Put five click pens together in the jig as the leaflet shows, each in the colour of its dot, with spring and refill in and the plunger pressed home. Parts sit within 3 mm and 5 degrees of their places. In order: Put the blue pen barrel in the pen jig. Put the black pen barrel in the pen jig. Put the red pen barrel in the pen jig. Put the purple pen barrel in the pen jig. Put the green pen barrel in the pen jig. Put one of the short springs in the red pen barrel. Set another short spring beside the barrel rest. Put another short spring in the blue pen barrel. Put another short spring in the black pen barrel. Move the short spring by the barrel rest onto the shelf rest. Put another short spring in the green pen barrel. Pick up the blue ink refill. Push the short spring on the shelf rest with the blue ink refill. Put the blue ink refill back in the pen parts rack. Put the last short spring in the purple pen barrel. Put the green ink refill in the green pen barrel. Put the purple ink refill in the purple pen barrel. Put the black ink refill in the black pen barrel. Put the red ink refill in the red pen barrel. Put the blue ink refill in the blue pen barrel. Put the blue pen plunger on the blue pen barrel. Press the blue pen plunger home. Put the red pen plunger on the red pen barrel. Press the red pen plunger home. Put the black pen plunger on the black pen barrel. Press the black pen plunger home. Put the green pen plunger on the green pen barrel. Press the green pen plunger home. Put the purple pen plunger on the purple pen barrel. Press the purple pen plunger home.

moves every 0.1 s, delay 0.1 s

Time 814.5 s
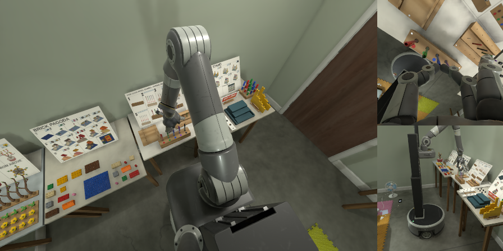C558 R473715383500599514546487588000t500487675i530602674m500510678r470602674e500555346 E480558

hold
hold
hold
hold
hold
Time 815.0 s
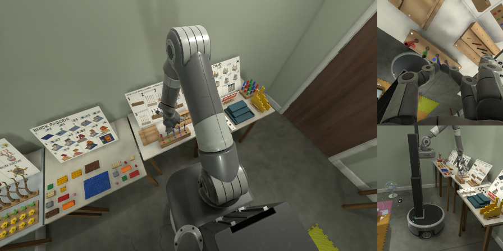C558 R473715383500599514546487588000t500487675i530602674m500510678r470602674e500555346 E480558

hold
hold
hold
hold
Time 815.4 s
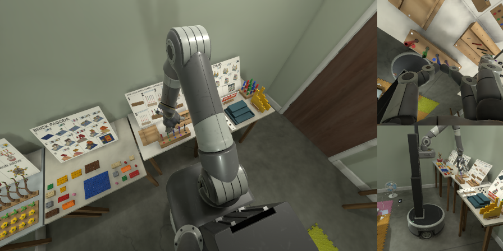C558 R473715383500599514546487588000t500487675i530602674m500509678r470602674e500555346 E480558

hold
hold
R500501500
R500504500e500504500
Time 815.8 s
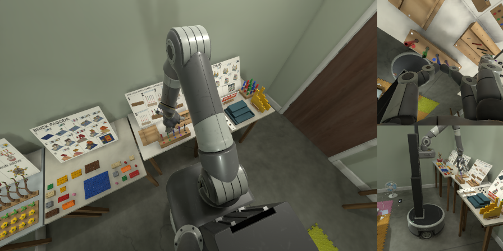C558 R473715383500599514546487588000t500487675i530602674m500510678r470602674e500555346 E480558

R500504500e501505500
R500502500e501502500
hold
hold
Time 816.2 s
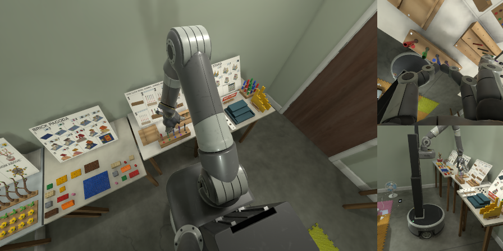C558 R473715383500599514546487588000t500487675i530602674m500510678r470602674e500555346 E480558

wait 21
Rt500512495i500506497m500483492r500506497
Rt500505498i500502499m500493497r500502499
Rt500499500i500499500m500501500r500499500
Rt500498500m500502500
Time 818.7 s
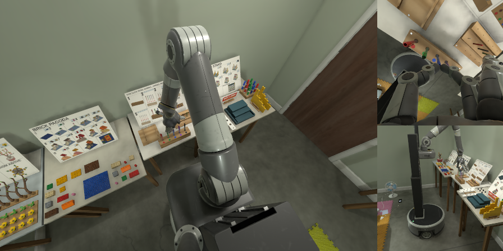C558 R473715383500599514546487588001t500487675i530604673m500511678r470604673e500555346 E480558

Rt500497500i500498501m500502500r500498501
Rt500496500m500503500
Rt500496500i500505498m500504500r500505498
Rt500498500i500508495m500503500r500508495
Rt500499500i500513491r500513491
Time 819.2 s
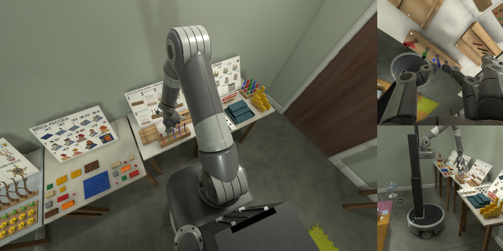C558 R473715383500599514546487588008t500483675i530604673m500514678r470604673e500555346 E480558

Ri500512491m500501500r500512491
Rt500499500i500509493r500509493
hold
Ri500505496r500505496
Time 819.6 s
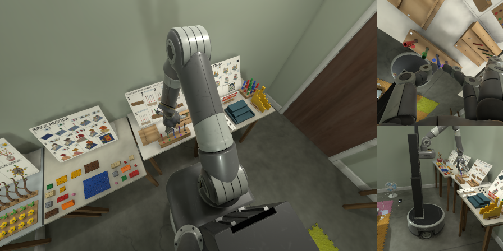C558 R473715383500599514546487588011t500482675i530615665m500516678r470615665e500555346 E480558

Ri500506495r500506495
hold
Ri500505496r500505496
Ri500505496r500508493
Rr500505496
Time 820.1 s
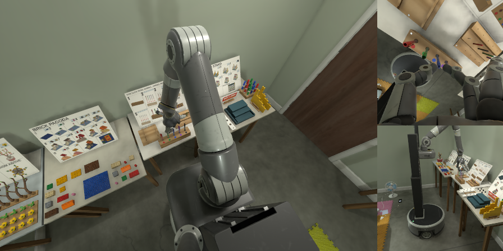C558 R473715383500599514546487588011t500481675i530618663m500516678r470618663e500555346 E480558

Ri500505495r500504496
R500498500
R500494500e500494500
R500492500e500492500
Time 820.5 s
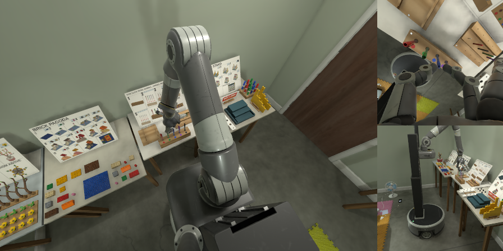C558 R473715383500599514546487588011t500481675i530623658m500516678r470623658e500555346 E480558

Re499495500
hold
hold
hold
